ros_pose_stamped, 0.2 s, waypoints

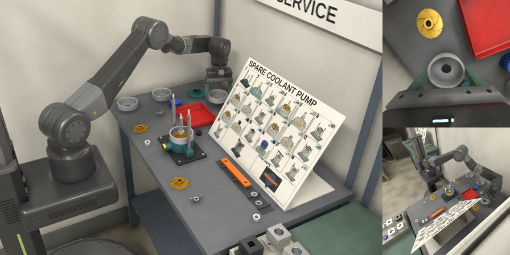R 756 230 52, 0 0 -100, -94 35 0, 89. Base. Camera -43 -1059 873, 38 74 -55, 89 -46 0
pose: {position: {x: 0.7558, y: 0.2297, z: 0.0522}, orientation: {x: 0.571, y: -0.821, z: 0.001, w: 0.000}}
gripper: {position: 0.0890}
base: {forward: 0.0000, left: 0.0000, turn_left: 0.000}

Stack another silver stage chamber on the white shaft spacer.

pose: {position: {x: 0.7309, y: 0.2099, z: 0.0936}, orientation: {x: 0.571, y: -0.821, z: 0.001, w: 0.001}}
gripper: {position: 0.0790}
base: {forward: -0.0001, left: 0.0000, turn_left: 0.000}
